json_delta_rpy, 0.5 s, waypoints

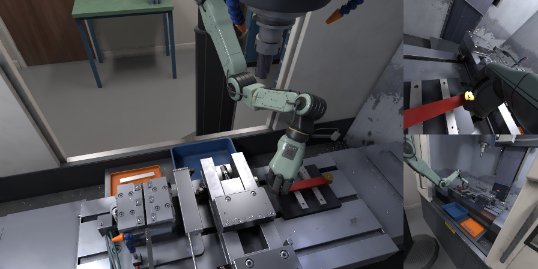R 597 481 1019, 0 0 -100, 99 -14 0, 19, tips 19 36 148, 30 75 149, 8 74 150, -14 52 67. Base. Camera 1119 414 1730, -64 -26 -73, -39 92 2

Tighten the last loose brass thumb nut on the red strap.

{"arm": {"position": {"x": 0.4, "y": 0.8, "z": 0.1}, "rotation": {"roll": -0.3, "pitch": -0.1, "yaw": -21.9}, "grip": 0.04, "thumb": {"thumb_x": 5.0, "thumb_y": 24.9, "thumb_z": -8.0}, "index": {"index_x": -1.9, "index_y": -12.1, "index_z": -4.2}, "middle": {"middle_x": -1.2, "middle_y": -12.0, "middle_z": -5.0}, "ring": {"ring_x": 0.0, "ring_y": 0.1, "ring_z": 0.0}}, "base": {"forward": 0.2, "left": 0.0, "turn_left": -0.1}}
